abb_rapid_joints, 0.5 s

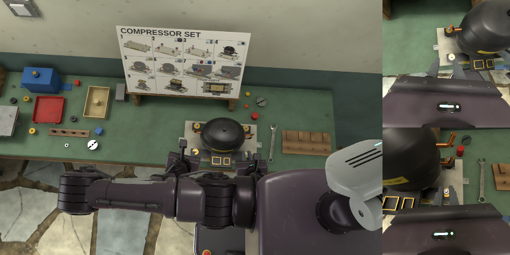R joints 25 5 -118 79 72 -65 -136, 318 76 59, 74 8 -67, 11 -99 1, 12. L joints 21 89 -98 127 24 -29 -113, 291 305 130, 56 -10 -82, -17 -98 1, 32. Torso joints 940. Base. Camera -15 275 1339, 32 2 -95, 5 -100 0
T_ROB_R: MoveAbsJ [25.4,4.8,-118.1,79.2,72.1,-64.8,-136.1], vmax, fine, tool0;
T_ROB_R: g_MoveTo 12.3;
T_ROB_L: MoveAbsJ [21.3,89.5,-97.9,127.3,24.2,-29.3,-112.7], vmax, fine, tool0;
T_ROB_L: g_MoveTo 32.3;
Set_torso [940.0];
Set_base [0.0,0.0,0.0];

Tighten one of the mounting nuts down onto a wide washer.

T_ROB_R: MoveAbsJ [25.6,-5.5,-122.1,67.0,83.5,-76.9,-133.9], vmax, fine, tool0;
T_ROB_R: g_MoveTo 9.9;
T_ROB_L: MoveAbsJ [21.4,89.4,-97.9,127.2,24.1,-29.4,-112.7], vmax, fine, tool0;
Set_base [-0.1,0.0,0.0];
